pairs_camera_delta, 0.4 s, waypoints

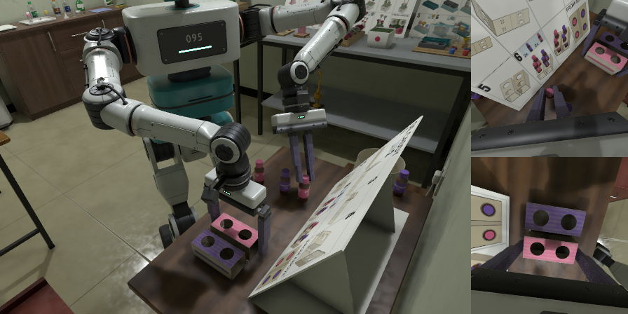R 7 182 724, 6 81 59, -78 -33 53, 128. L 178 51 787, 13 99 6, -98 14 -12, 19. Camera 582, -5 -82 -58

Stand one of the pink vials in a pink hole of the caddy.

R: position x=-18 y=-61 z=-46 rotation rx=+0.1 ry=+0.2 rz=+0.4 | L: position x=-32 y=-33 z=-58 rotation rx=-0.2 ry=+0.2 rz=+0.3 grip=-19
